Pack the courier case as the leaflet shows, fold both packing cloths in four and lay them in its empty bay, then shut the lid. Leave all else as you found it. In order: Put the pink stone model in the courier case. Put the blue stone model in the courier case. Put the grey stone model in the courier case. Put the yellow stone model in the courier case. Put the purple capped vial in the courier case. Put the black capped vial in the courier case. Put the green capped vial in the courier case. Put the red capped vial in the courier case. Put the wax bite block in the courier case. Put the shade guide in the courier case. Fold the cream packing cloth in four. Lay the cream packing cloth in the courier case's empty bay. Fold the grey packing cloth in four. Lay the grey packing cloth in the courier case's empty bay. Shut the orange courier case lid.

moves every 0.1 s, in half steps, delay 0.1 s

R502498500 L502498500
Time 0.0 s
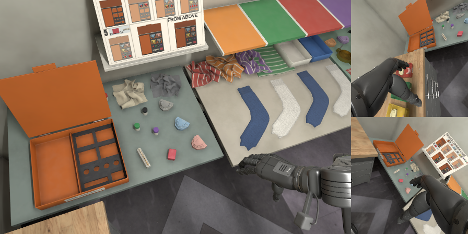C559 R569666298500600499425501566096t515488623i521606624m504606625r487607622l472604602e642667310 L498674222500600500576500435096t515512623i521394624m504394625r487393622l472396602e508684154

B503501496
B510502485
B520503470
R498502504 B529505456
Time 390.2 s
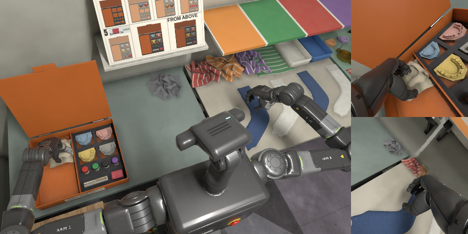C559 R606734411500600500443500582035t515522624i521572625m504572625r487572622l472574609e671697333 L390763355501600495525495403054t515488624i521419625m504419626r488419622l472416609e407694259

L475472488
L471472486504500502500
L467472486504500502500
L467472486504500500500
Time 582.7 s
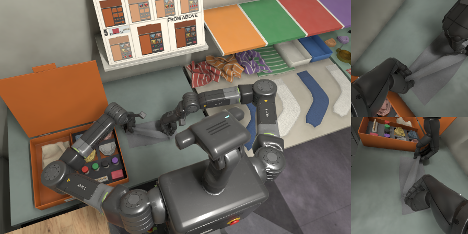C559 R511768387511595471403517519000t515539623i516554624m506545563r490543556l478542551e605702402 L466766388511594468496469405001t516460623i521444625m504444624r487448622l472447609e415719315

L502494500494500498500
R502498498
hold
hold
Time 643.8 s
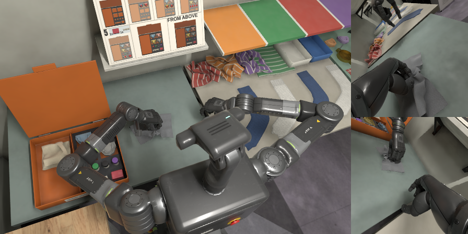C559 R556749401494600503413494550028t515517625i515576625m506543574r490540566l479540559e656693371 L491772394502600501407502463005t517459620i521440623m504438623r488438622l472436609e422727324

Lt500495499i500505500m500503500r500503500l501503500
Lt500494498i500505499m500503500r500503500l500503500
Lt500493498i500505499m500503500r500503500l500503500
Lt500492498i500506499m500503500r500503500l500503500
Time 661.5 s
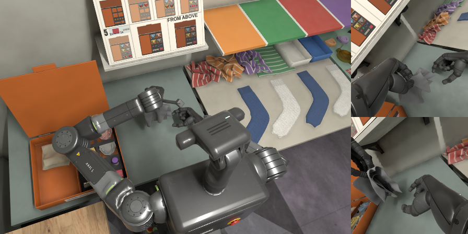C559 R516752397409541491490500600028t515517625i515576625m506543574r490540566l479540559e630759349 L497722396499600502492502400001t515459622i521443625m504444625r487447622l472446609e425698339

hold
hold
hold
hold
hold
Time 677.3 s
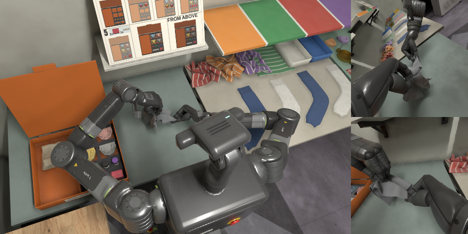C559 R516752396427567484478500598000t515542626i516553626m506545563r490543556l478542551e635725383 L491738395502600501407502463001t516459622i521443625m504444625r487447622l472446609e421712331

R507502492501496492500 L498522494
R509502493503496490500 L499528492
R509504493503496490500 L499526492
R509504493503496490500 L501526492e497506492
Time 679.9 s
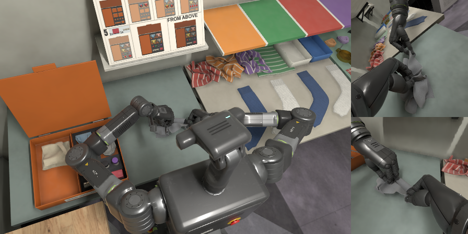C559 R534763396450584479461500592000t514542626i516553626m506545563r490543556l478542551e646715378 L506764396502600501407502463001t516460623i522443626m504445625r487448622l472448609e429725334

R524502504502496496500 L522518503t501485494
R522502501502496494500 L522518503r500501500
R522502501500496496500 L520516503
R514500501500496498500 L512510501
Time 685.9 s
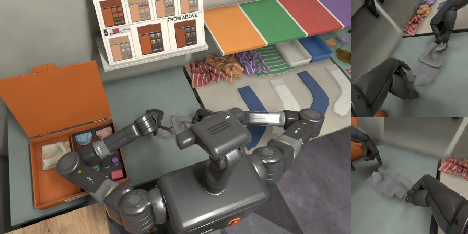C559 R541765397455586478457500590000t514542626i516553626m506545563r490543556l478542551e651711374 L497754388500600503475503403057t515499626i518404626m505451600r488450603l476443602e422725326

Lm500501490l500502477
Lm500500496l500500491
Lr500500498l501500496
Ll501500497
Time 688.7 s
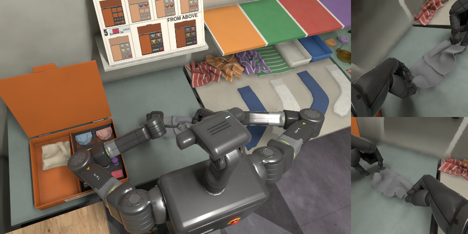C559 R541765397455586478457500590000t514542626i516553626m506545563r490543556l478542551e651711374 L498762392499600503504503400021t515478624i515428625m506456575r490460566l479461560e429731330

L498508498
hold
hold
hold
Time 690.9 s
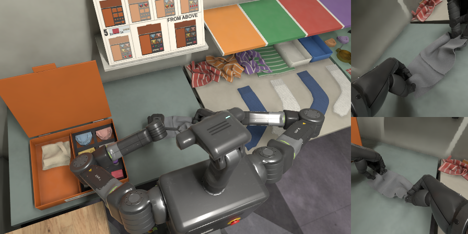C559 R541765397455586478457500590000t514542626i516553626m506545563r490543556l478542551e651711374 L499769393499600503504503400007t516469623i516438624m506456573r490460565l479461558e431735329

Lm500500497r500500497l501499497
Li500503500m500500497r500500497
Lt500497500m500500497
Lm500500497r500500497l500500498
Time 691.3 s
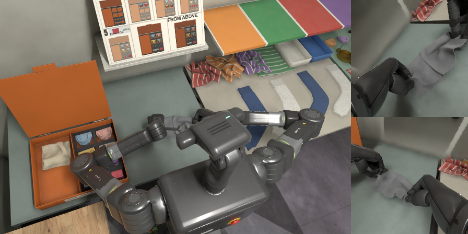C559 R541765397455586478457500590000t514542626i516553626m506545563r490543556l478542551e651711374 L499769393499600503504503400000t516461621i517445623m506456569r491460561l479460555e431735329

Lt500495500i500505499m500500497l500500498
Lt500495499m500500497r500499497l500500498
Lt501494498i501506498m500500497l500499498
Lt501493498i501507498m500500497r499499498
Lm500499498r499499499
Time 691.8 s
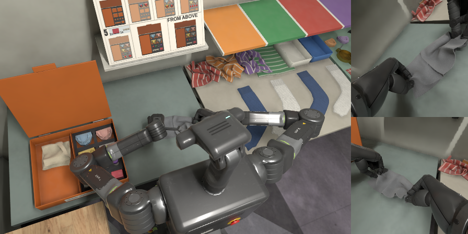C559 R541765397455586478457500590000t514542626i516553626m506545563r490543556l478542551e651711374 L499769393499600503504503400000t516460622i516445624m506456565r491459558l479460552e431735329

Lr499499499l500499499
Li502508497m500499499
Lt501492498r500498499
Li501508497
L496496498
L494490498i501509497
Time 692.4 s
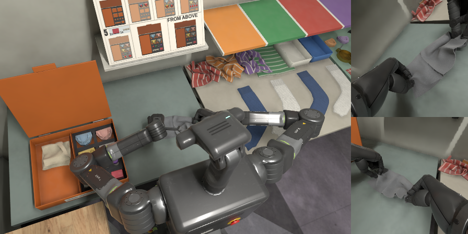C559 R541765397455586478457500590000t514542626i516553626m506545563r490543556l478542551e651711374 L499769393499600503504503400000t516460623i517445624m506455563r490457556l478458551e431735329

L492486499
L492486499t501492497
L492486499i501510497
L492484499
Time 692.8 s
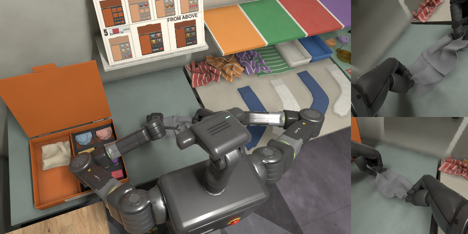C559 R541765397455586478457500590000t514542626i516553626m506545563r490543556l478542551e651711374 L498767393499600503504503400000t516460623i517445624m506455563r490457556l478458551e430734328

L492484499
L492484497t501490497i502510496e492486501
L492484497
L492486497
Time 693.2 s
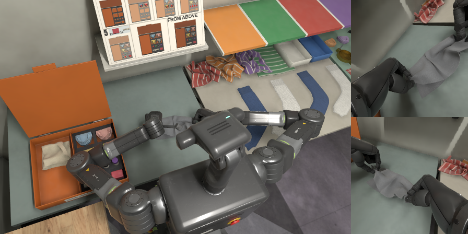C559 R541765397455586478457500590000t514542626i516553626m506545563r490543556l478542551e651711374 L496764393499600503504503400000t515460623i516445625m506455562r490457556l478458551e428732329

L494488500
hold
hold
hold
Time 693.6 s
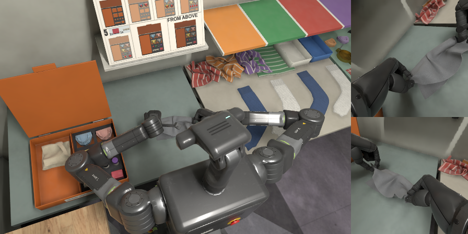C559 R541765397455586478457500590000t514542626i516553626m506545563r490543556l478542551e651711374 L495762393499600503504503400000t516460623i517445625m506455562r490457556l478458551e428730329

L492494499
L486488503
L484484505
L484484505
L482484507
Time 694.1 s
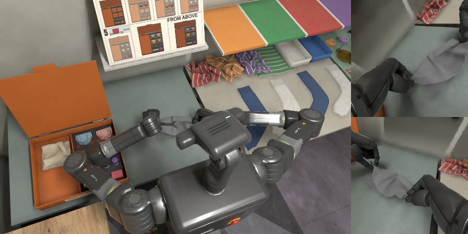C559 R541765397455586478457500590000t514542626i516553626m506545563r490543556l478542551e651711374 L493761394499600503504503400000t516460623i517445625m506455562r490457556l478458551e426729328

L484484507
L484486505
L482486505
L482486507
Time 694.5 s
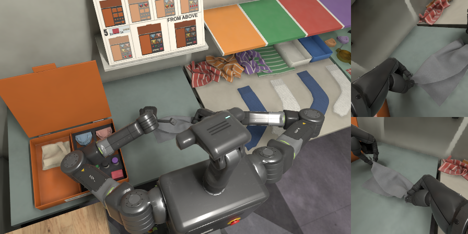C559 R541765397455586478457500590000t514542626i516553626m506545563r490543556l478542551e651711374 L490758395499600503504503400000t516460623i517445625m506455562r490457556l478458551e425727327

L484484507
L486484505
L484484505
L484484507
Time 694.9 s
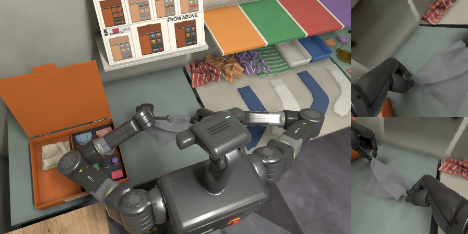C559 R541765397455586478457500590000t514542626i516553626m506545563r490543556l478542551e651711374 L486755397499600503504503400000t516460623i517445625m506455562r490457556l478458551e423725327

L484484507
L484486507
L484486505
L490490501
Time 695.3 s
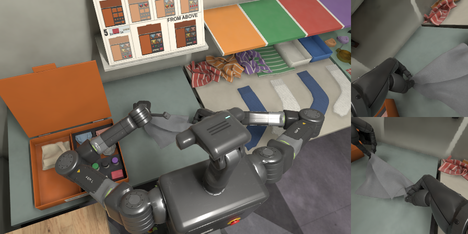C559 R541765397455586478457500590000t514542626i516553626m506545563r490543556l478542551e651711374 L483752399499600503504503400000t516460623i517445625m506455562r490457556l478458551e422723326

hold
hold
hold
hold
L499506508
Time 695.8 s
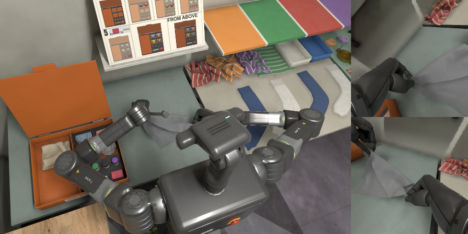C559 R541765397455586478457500590000t514542626i516553626m506545563r490543556l478542551e651711374 L482751399499600503504503400000t516460623i517445625m506455562r490457556l478458551e421722326

L499516518
L501520522
L503520522
L501518522
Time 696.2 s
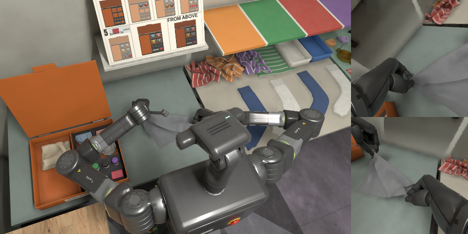C559 R541765397455586478457500590000t514542626i516553626m506545563r490543556l478542551e651711374 L482754403499600503504503400000t516460623i517445625m506455563r490457556l478458551e423724327

L501518522
L501518520
L501518516e506502506
L501516512
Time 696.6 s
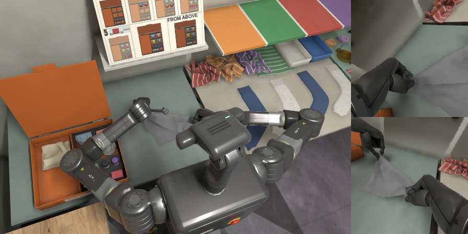C559 R541765397455586478457500590000t514542626i516553626m506545563r490543556l478542551e651711374 L482758408499600502504502400000t516460623i517445625m506455563r490457556l478458551e425725329

L503516510
L503518508
L501518508
L501518508
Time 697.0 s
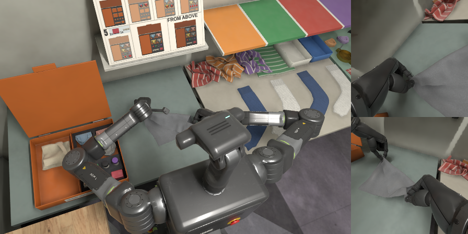C559 R541765397455586478457500590000t514542626i516553626m506545563r490543556l478542551e651711374 L483762410499600502504503400000t516460623i517445625m506455563r490457556l478458551e426726330

L504516506
L502510504
hold
L500498498
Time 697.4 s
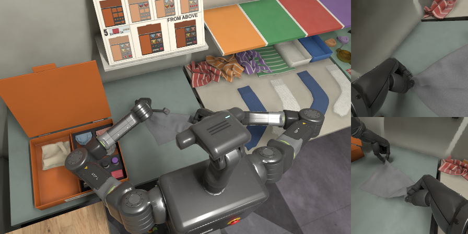C559 R541765397455586478457500590000t514542626i516553626m506545563r490543556l478542551e651711374 L483766412499600503504503400000t516460623i517445625m506455563r490457556l478458551e428728331

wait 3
Lt500498498i500503498m500500502r500501502l500501501
Lt500511501i499491501m500502506r500501504l500501503
Lt499520501i498482501m500501508r500504507l501503506
Lt500521501i499481501m500501506r500502508l501502507
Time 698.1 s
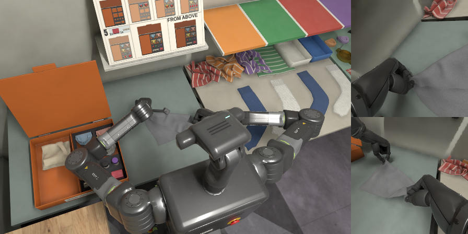C559 R541765397455586478457500590000t514542626i516553626m506545563r490543556l478542551e651711374 L483766412499600503504503400000t516464623i516442625m507456566r490458558l478459553e428728331

Lt499513500
Lt500505500m500500502
Li500499500m500500504l500500501
Lr500500501l500500501
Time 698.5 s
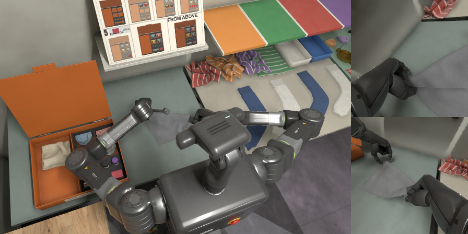C559 R541765397455586478457500590000t514542626i516553626m506545563r490543556l478542551e651711374 L483766412499600503504503400025t515481624i515425625m507456571r490460565l479461559e428728331

hold
hold
L501480492500506500500
L503464488500510500500
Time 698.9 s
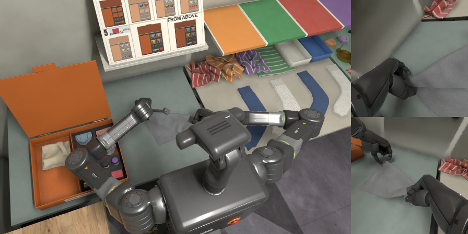C559 R541765397455586478457500590000t514542626i516553626m506545563r490543556l478542551e651711374 L483766412499600502504503400025t515481624i515425625m507456574r490460566l479461560e428728331

L503456488500512500500
L503460488500514500500
L507464482500518500500
L512474473500522500500
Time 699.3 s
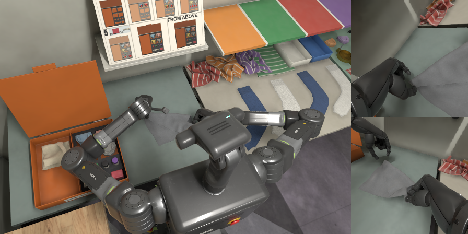C559 R541765397455586478457500590000t514542626i516553626m506545563r490543556l478542551e651711374 L484757410499600503494503400025t515481624i515425625m507456574r490460566l479461560e426725330

L519484461500528500500
L523496451500532498500e480492477
L528500446500536498500
L528500446500536500500
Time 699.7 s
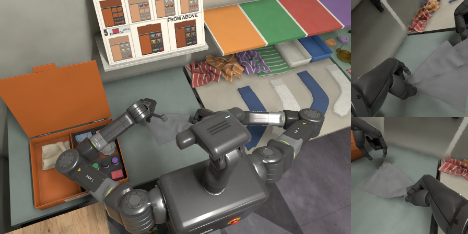C559 R541765397455586478457500590000t514542626i516553626m506545563r490543556l478542551e651711374 L489755401500600503473503404025t515481624i515425625m507456574r490460566l479461560e422722327

L528500446500538500500
L525500450500536500500
L525500450500536498500
L526502448498536498500
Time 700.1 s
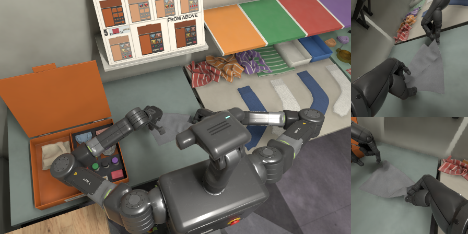C559 R541765397455586478457500590000t514542626i516553626m506545563r490543556l478542551e651711374 L495755390500600503448503415025t515481624i515425625m507456574r490460566l479461560e419722323

L526502448498538500500
L526502448500536500500
L528502448500536500500
L527502454500534500500
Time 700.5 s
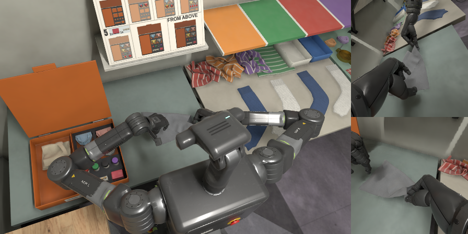C559 R541765397455586478457500590000t514542626i516553626m506545563r490543556l478542551e651711374 L500756379501600503427503432025t515481624i515425625m507456574r490460566l479461560e417722320

L516500473500522498500
L505498490
L500498498
hold
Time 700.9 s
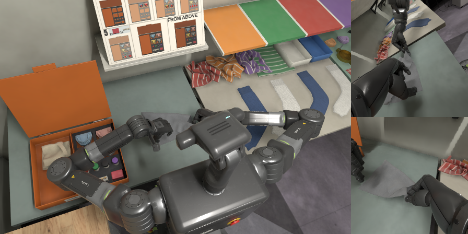C559 R541765397455586478457500590000t514542626i516553626m506545563r490543556l478542551e651711374 L503756375502600503419504442025t515481624i515425625m507456574r490460566l479461560e417722319

L500500500
L502510502500504500500
L506520504500508502500
L508524507500510500500
L507524509500510500500
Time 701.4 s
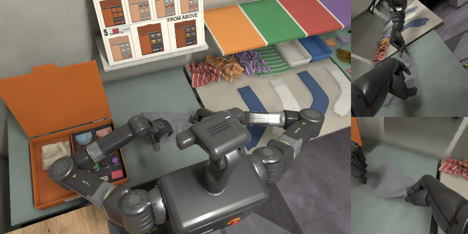C559 R541765397455586478457500590000t514542626i516553626m506545563r490543556l478542551e651711374 L504759376502600503416503445025t515481624i515425625m507456574r490460566l479461560e418723320

L507526509500510500500
L508524507500508500500
L506524504500508500500
L506522504500508500500
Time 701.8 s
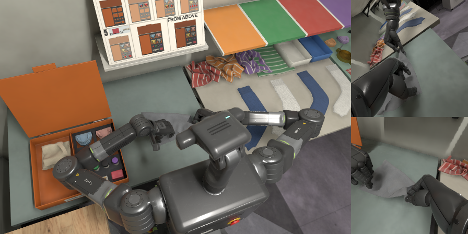C559 R541765397455586478457500590000t514542626i516553626m506545563r490543556l478542551e651711374 L506765377502600502413503451025t515481624i515425625m507456574r490460566l479461560e420725321

L504518502500506500500
L502512500e500498502
L500508498
L498508498
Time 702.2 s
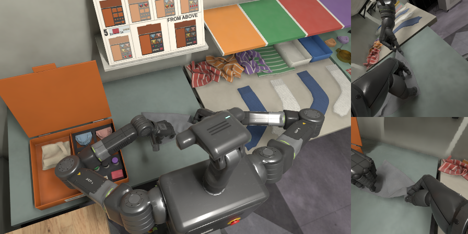C559 R541765397455586478457500590000t514542626i516553626m506545563r490543556l478542551e651711374 L507769378502600502411503454025t515481624i515425625m507456574r490460566l479461560e421727322

L498508498
L498508498
L500508498
L500508498
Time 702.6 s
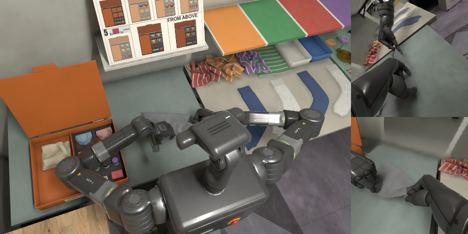C559 R541765397455586478457500590000t514542626i516553626m506545563r490543556l478542551e651711374 L507771378502600502411503454025t515481624i515425625m507456574r490460566l479461560e421727322

L500506498
L498504498
hold
Lt501499500
Lt501497500i500502500
Lt501496500i500505500
